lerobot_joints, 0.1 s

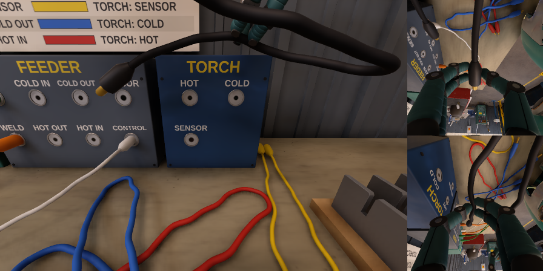R joints 107 61 -70 105 119 -78 -117, 414 -51 262, -5 36 -93, -99 -11 1, 3, tips 0 -14 147, 12 6 147, -12 5 147. L joints 135 54 -87 114 128 -105 93, 312 132 310, -5 37 -93, -99 -16 -1, 17, tips 0 17 145, 12 -17 146, -12 -17 146. Torso joints 474. Base. Head 0 23. Camera 201 0 213, 92 0 -39, 0 -100 0
{"right_j1.pos": 107.2, "right_j2.pos": 60.7, "right_j3.pos": -69.9, "right_j4.pos": 105.2, "right_j5.pos": 118.8, "right_j6.pos": -77.6, "right_j7.pos": -117.3, "right_grip.pos": 2, "right_thumb_x.pos": 0.0, "right_thumb_y.pos": -14.1, "right_thumb_z.pos": 146.9, "right_index_x.pos": 11.5, "right_index_y.pos": 6.0, "right_index_z.pos": 147.3, "right_middle_x.pos": -11.5, "right_middle_y.pos": 5.1, "right_middle_z.pos": 147.0, "left_j1.pos": 134.7, "left_j2.pos": 54.1, "left_j3.pos": -87.2, "left_j4.pos": 113.8, "left_j5.pos": 127.9, "left_j6.pos": -104.8, "left_j7.pos": 92.9, "left_grip.pos": 14, "left_thumb_x.pos": 0.0, "left_thumb_y.pos": 17.3, "left_thumb_z.pos": 144.5, "left_index_x.pos": 11.5, "left_index_y.pos": -17.1, "left_index_z.pos": 146.3, "left_middle_x.pos": -11.5, "left_middle_y.pos": -17.2, "left_middle_z.pos": 145.7, "t1.pos": 474.1, "forward.pos": 0.0, "left.pos": 0.0, "turn_left.pos": 0.0, "pan.pos": 0.1, "tilt.pos": 22.8}

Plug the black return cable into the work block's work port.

{"right_j1.pos": 107.1, "right_j2.pos": 60.7, "right_j3.pos": -69.9, "right_j4.pos": 105.2, "right_j5.pos": 118.8, "right_j6.pos": -77.5, "right_j7.pos": -117.3, "right_grip.pos": 0, "right_thumb_x.pos": 0.0, "right_thumb_y.pos": 22.1, "right_thumb_z.pos": 123.6, "right_index_x.pos": 11.5, "right_index_y.pos": -22.4, "right_index_z.pos": 130.7, "right_middle_x.pos": -11.5, "right_middle_y.pos": -20.2, "right_middle_z.pos": 131.3, "left_j1.pos": 134.7, "left_j2.pos": 54.1, "left_j3.pos": -87.2, "left_j4.pos": 113.7, "left_j5.pos": 127.9, "left_j6.pos": -104.9, "left_j7.pos": 92.8, "left_grip.pos": 2, "left_thumb_x.pos": 0.0, "left_thumb_y.pos": -11.7, "left_thumb_z.pos": 129.7, "left_index_x.pos": 11.5, "left_index_y.pos": 10.3, "left_index_z.pos": 133.4, "left_middle_x.pos": -11.5, "left_middle_y.pos": 10.4, "left_middle_z.pos": 131.9, "t1.pos": 474.1, "forward.pos": 0.0, "left.pos": 0.2, "turn_left.pos": 0.0, "pan.pos": 0.1, "tilt.pos": 22.8}
